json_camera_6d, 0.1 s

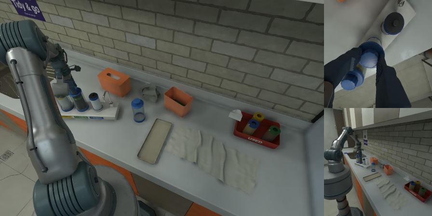R -505 -93 985, 0 65 76, 34 71 -61, 40. Base. Camera 901, 1 -65 -76
{"arm": {"position": [-0.505, -0.093, 0.985], "rotation": [0.940, -0.256, 0.224, 0.340, 0.713, -0.612], "gripper": 0.040}, "base": [0.000, 0.000, 0.000]}

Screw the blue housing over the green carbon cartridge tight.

{"arm": {"position": [-0.510, -0.092, 0.985], "rotation": [0.996, -0.058, 0.062, 0.085, 0.759, -0.645], "gripper": 0.031}, "base": [0.000, 0.000, 0.000]}
